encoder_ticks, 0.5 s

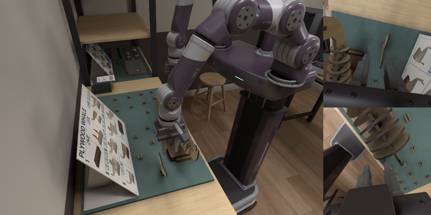R joints -11 10 40 115 2 15 -45, 329 -133 221, 0 1 -100, 82 -57 -1, 29. L joints -5 46 25 76 -1 33 -93, 507 150 161, -1 1 -100, 99 -16 -1, 32. Torso joints 862. Base. Camera 743 583 708, -35 -73 -59, -90 44 -1
1917,2156,2508,3358,2068,2218,1533,29,1990,2569,2335,2918,2042,2425,986,32,862,0,0,2048

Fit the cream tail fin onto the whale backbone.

2060,2275,2638,3302,2019,2025,1190,32,1963,2711,2315,2800,2046,2414,999,32,862,0,0,2048
